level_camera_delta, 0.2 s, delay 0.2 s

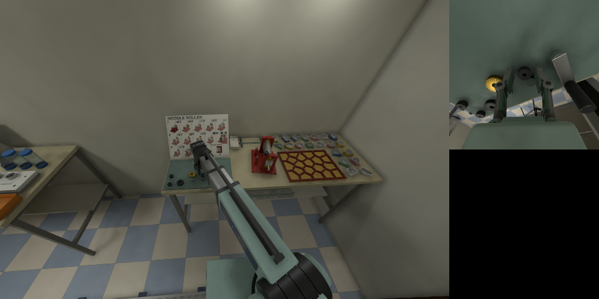R -140 771 578, 0 100 0, 90 0 -44, 40. Base. Camera 791, 0 69 72, 100 0 0

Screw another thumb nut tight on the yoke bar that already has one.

R500501500500500500474
